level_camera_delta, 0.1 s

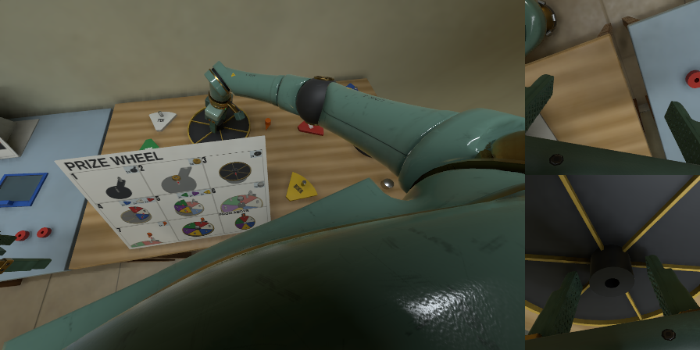R -172 536 479, -27 96 11, -39 0 -92, 64. L -548 443 16, 0 100 0, -91 0 41, 110. Base. Camera 569, 0 90 43, 100 0 0

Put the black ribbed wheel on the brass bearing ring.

R500502500500500500500 L500500500 B500500500
